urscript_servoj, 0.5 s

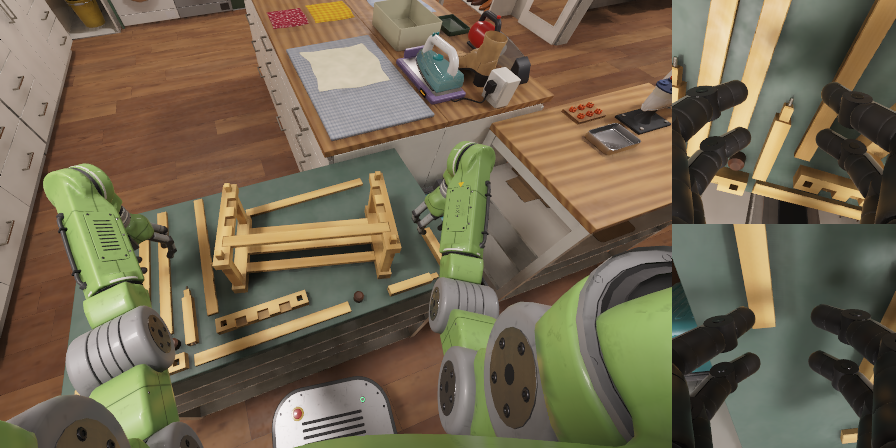R joints 24 2 41 64 134 136 11, 507 -361 90, 5 7 -100, -10 99 6, 36, tips 18 -26 146, 18 26 147, -18 26 147, -18 -26 146. L joints 21 -4 75 32 133 130 -130, 513 365 140, -1 0 -100, 47 -88 -1, 48, tips 19 32 147, 18 -32 146, -18 -32 146, -18 32 146. Torso joints 763. Base. Camera 103 -13 796, 54 -10 -84, -19 -98 0
servoj([0.4123, 0.0370, 0.7205, 1.1232, 2.3402, 2.3650, 0.1990]) # right
rq_move(182) # right
set_thumb([0.018, -0.026, 0.146]) # right
set_index([0.018, 0.026, 0.147]) # right
set_middle([-0.018, 0.026, 0.147]) # right
set_ring([-0.018, -0.026, 0.146]) # right
servoj([0.3666, -0.0684, 1.3086, 0.5546, 2.3137, 2.2683, -2.2705]) # left
rq_move(158) # left
set_thumb([0.019, 0.032, 0.147]) # left
set_index([0.018, -0.032, 0.146]) # left
set_middle([-0.018, -0.032, 0.146]) # left
set_ring([-0.018, 0.032, 0.146]) # left
set_torso([0.763])
set_base([0.000, 0.000, 0.0000])

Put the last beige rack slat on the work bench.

servoj([0.1431, -0.1225, 1.4975, 0.5688, 2.1044, 2.5670, -1.9544]) # left
set_base([0.000, 0.000, 0.0001])
